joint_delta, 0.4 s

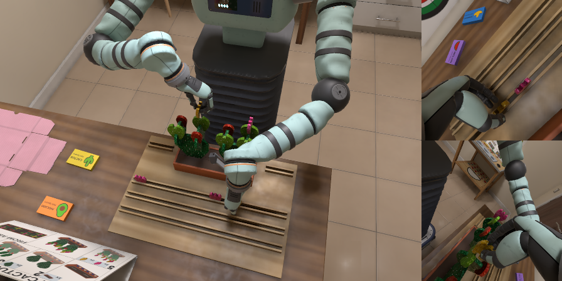R joints 57 36 -39 113 113 -105 18, 384 -38 277, 0 -10 -99, 0 99 -10, 6, tips 13 30 104, 18 48 105, 4 48 105. L joints 58 23 -56 63 79 -92 73, 526 93 70, -47 0 -88, -88 0 47, 21, tips 13 -22 104, 18 -56 105, 3 -56 105. Torso joints 321. Base. Camera 899 179 934, -53 -20 -83, -27 96 -6

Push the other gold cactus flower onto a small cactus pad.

R475499522504496516465498t500501500i500498499m500499500 L496495498489492512491501t500500500m500500500 B500500500
